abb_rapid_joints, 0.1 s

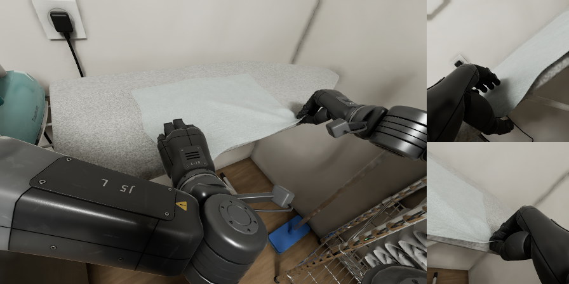R joints 80 126 -65 135 44 -34 68, 415 -507 894, 46 -16 -87, 82 -29 49, 0, tips 16 42 125, 21 50 126, 2 47 125, -13 47 122, -28 49 110. L joints 124 -12 -98 115 36 -105 114, 438 -171 873, 57 -11 -81, -80 17 -58, 69, tips 15 -5 124, 21 -89 125, 4 -89 125, -13 -89 122, -27 -88 110. Torso joints 110. Camera 214 -51 1175, 54 -45 -71, -51 -85 15
T_ROB_R: MoveAbsJ [80.0,125.9,-64.6,135.3,43.9,-33.8,68.1], vmax, fine, tool0;
T_ROB_R: g_MoveTo 0.0;
T_ROB_R: Set_thumb [16.1,41.6,124.5];
T_ROB_R: Set_index [20.8,50.3,125.6];
T_ROB_R: Set_middle [2.2,47.1,125.1];
T_ROB_R: Set_ring [-12.9,46.7,121.9];
T_ROB_R: Set_little [-28.0,48.8,109.5];
T_ROB_L: MoveAbsJ [124.3,-12.2,-98.0,115.2,35.6,-105.3,114.4], vmax, fine, tool0;
T_ROB_L: g_MoveTo 69.3;
T_ROB_L: Set_thumb [14.7,-4.8,124.4];
T_ROB_L: Set_index [21.4,-89.0,125.5];
T_ROB_L: Set_middle [3.9,-89.2,125.4];
T_ROB_L: Set_ring [-12.7,-89.5,121.5];
T_ROB_L: Set_little [-26.9,-87.6,109.6];
Set_torso [109.9];

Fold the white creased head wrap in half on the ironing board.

T_ROB_R: MoveAbsJ [80.3,125.3,-65.5,135.3,42.7,-34.1,68.6], vmax, fine, tool0;
T_ROB_R: Set_thumb [20.7,81.3,101.0];
T_ROB_R: Set_index [18.7,26.1,113.8];
T_ROB_R: Set_middle [5.5,36.7,119.0];
T_ROB_R: Set_little [-27.8,49.6,109.5];
T_ROB_L: MoveAbsJ [122.3,-12.4,-96.4,113.7,34.2,-105.7,111.8], vmax, fine, tool0;
T_ROB_L: g_MoveTo 69.1;
T_ROB_L: Set_thumb [14.7,-4.7,124.4];
T_ROB_L: Set_index [21.4,-89.2,125.5];
T_ROB_L: Set_middle [4.0,-89.3,125.4];
T_ROB_L: Set_ring [-12.6,-89.5,121.5];
T_ROB_L: Set_little [-27.6,-91.2,108.2];
Set_torso [112.6];
